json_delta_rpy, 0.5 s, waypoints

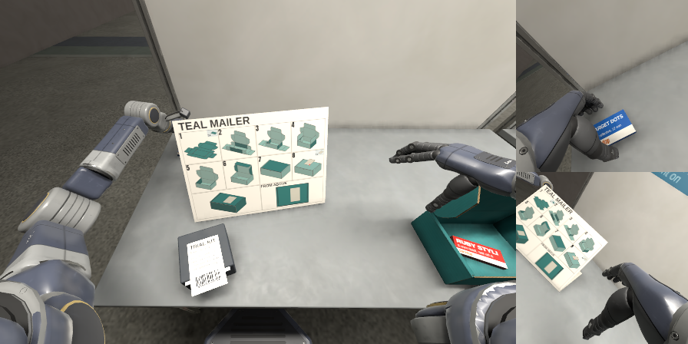R 360 -330 1086, 31 15 -94, 85 40 34, 96, tips 15 -12 123, 21 106 124, 4 107 125, -13 107 121, -28 102 103. L 701 283 907, 2 -17 -98, -100 -9 0, 82, tips 15 2 124, 21 -95 125, 4 -95 126, -12 -95 121, -27 -95 107. Base. Head 0 49. Camera 112 0 1401, 66 0 -75, 0 -100 0

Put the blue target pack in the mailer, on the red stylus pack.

{"right": {"position": {"x": 0.0, "y": -0.2, "z": -0.2}, "rotation": {"roll": 0.0, "pitch": -0.1, "yaw": 0.0}, "grip": 0.99, "thumb": {"thumb_x": 0.0, "thumb_y": 0.1, "thumb_z": 0.5}, "index": {"index_x": 0.6, "index_y": 0.6, "index_z": -0.6}, "middle": {"middle_x": -0.2, "middle_y": 0.5, "middle_z": 0.2}, "ring": {"ring_x": 0.0, "ring_y": 0.1, "ring_z": 0.0}, "little": {"little_x": -0.1, "little_y": 2.9, "little_z": -1.8}}, "left": {"position": {"x": -1.6, "y": 0.6, "z": -11.4}, "rotation": {"roll": 0.1, "pitch": -0.1, "yaw": 0.1}, "grip": 0.77, "thumb": {"thumb_x": 0.0, "thumb_y": -7.0, "thumb_z": 1.0}, "index": {"index_x": 0.0, "index_y": 3.0, "index_z": 0.0}, "middle": {"middle_x": 0.0, "middle_y": 1.0, "middle_z": 0.0}, "ring": {"ring_x": 0.0, "ring_y": 2.0, "ring_z": 0.0}, "little": {"little_x": 0.0, "little_y": 1.0, "little_z": 1.0}}, "base": {"forward": -0.1, "left": 0.0, "turn_left": 0.0}, "head": {"pan": -0.1, "tilt": 0.0}}
